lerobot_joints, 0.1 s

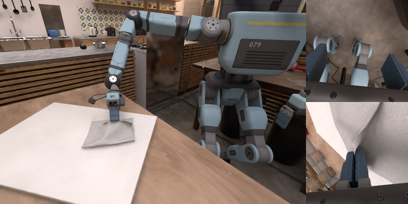R joints 39 100 -80 94 165 -17 6, 439 -728 870, 69 18 -70, -68 -18 -71, 3. L joints 72 10 -81 97 72 -97 84, 509 -51 947, 0 0 -100, 0 -100 0, 94. Torso joints 291. Camera 950 -541 1244, -88 -4 -48, -6 100 3
{"right_j1.pos": 39.2, "right_j2.pos": 99.8, "right_j3.pos": -80.0, "right_j4.pos": 94.3, "right_j5.pos": 165.1, "right_j6.pos": -16.6, "right_j7.pos": 6.5, "right_grip.pos": 3, "left_j1.pos": 71.5, "left_j2.pos": 10.5, "left_j3.pos": -81.4, "left_j4.pos": 96.6, "left_j5.pos": 72.4, "left_j6.pos": -96.9, "left_j7.pos": 83.7, "left_grip.pos": 100, "t1.pos": 291.4}

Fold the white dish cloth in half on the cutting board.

{"right_j1.pos": 54.2, "right_j2.pos": 100.5, "right_j3.pos": -93.9, "right_j4.pos": 94.5, "right_j5.pos": 165.0, "right_j6.pos": -17.3, "right_j7.pos": 4.4, "right_grip.pos": 3, "left_j1.pos": 71.5, "left_j2.pos": 10.5, "left_j3.pos": -81.4, "left_j4.pos": 96.6, "left_j5.pos": 72.4, "left_j6.pos": -96.9, "left_j7.pos": 83.8, "left_grip.pos": 100, "t1.pos": 291.3}
